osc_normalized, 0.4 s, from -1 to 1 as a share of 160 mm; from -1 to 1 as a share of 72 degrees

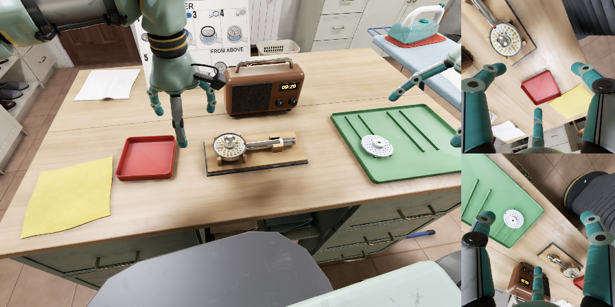R 332 -517 243, -1 0 -100, -10 100 0, 142, tips 0 -82 147, 71 41 147, -71 41 147. L 483 -21 208, 0 0 -100, -98 18 0, 116, tips 0 67 147, 56 -33 147, -56 -33 147. Base. Head -15 50. Camera 100 -23 533, 62 -16 -77, -26 -97 0

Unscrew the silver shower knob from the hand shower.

[0.106, 0.192, -0.141, 0.002, -0.005, 0.118, -1.00, 0.000, 0.000, 0.000, 0.000, 0.000, 0.000, 0.000, 0.000, 0.000, 0.053, -0.137, -0.098, 0.002, 0.002, -0.013, -0.20, 0.000, -0.056, 0.001, -0.076, 0.045, 0.000, 0.076, 0.045, 0.000, 0.000, 0.000, 0.000, 0.000, 0.000]
